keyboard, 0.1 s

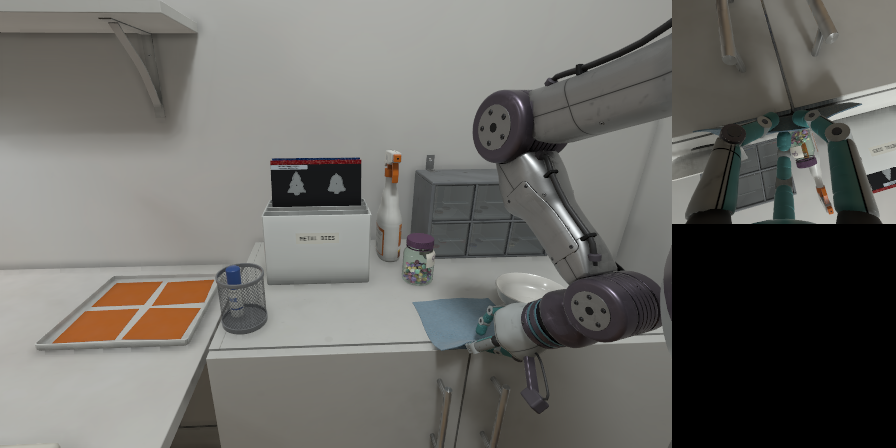R 236 365 445, -21 73 65, -77 -53 35, 18, tips 0 -13 124, 15 9 124, -14 8 124. Camera 383, 0 35 94, 100 0 0

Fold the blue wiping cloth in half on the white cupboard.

> r1 w1 x11 thumb 0 2 0 index -1 -1 0 middle 2 -1 0
